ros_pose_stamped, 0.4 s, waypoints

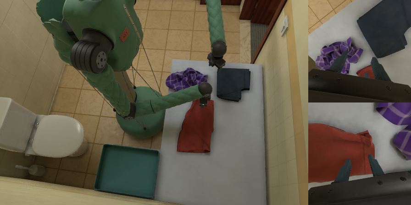R 594 -39 55, 0 0 -100, -24 97 0, 46. L 609 171 181, 0 0 -100, 85 -53 0, 64. Base. Camera 645 -664 1547, -23 33 -92, 94 33 -11
right_pose: {position: {x: 0.5936, y: -0.0394, z: 0.0555}, orientation: {x: 0.121, y: -0.993, z: 0.001, w: 0.000}}
right_gripper: {position: 0.0459}
left_pose: {position: {x: 0.6089, y: 0.1712, z: 0.1815}, orientation: {x: -0.875, y: -0.483, z: -0.001, w: 0.000}}
left_gripper: {position: 0.0645}
base: {forward: 0.0000, left: 0.0000, turn_left: 0.000}

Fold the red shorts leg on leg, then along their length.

right_pose: {position: {x: 0.5973, y: -0.0345, z: 0.0250}, orientation: {x: 0.101, y: -0.995, z: 0.002, w: 0.002}}
left_pose: {position: {x: 0.6491, y: 0.1820, z: 0.1833}, orientation: {x: -0.935, y: -0.355, z: -0.001, w: 0.002}}
left_gripper: {position: 0.0505}
base: {forward: 0.0000, left: -0.0001, turn_left: 0.000}
